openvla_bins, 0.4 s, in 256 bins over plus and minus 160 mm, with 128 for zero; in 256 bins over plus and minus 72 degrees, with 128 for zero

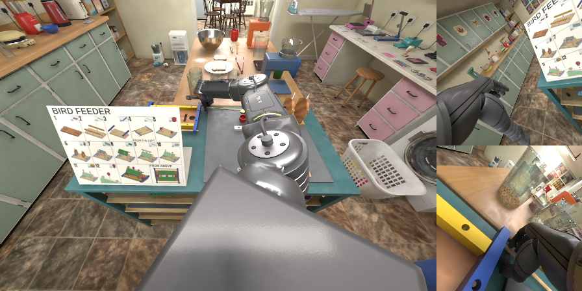R -71 -219 869, 5 64 76, 5 -77 64, 7, tips 14 25 90, 15 54 91, 5 36 62, -9 34 55, -18 33 50. L -501 211 297, -19 45 87, 68 70 -22, 81, tips 13 10 103, 18 -89 104, 3 -90 105, -11 -90 102, -24 -88 86. Base. Head -60 52. Camera 551, 0 -61 -79

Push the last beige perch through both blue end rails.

131 126 129 131 129 130 24 128 128 128 128 129 128 128 128 128 128 128 128 128 128 128 128 128 128 128 128 128 255 128 128 128 128 128 128 128 128 128 128 128 128 128 128 128 128 128 128 128 128
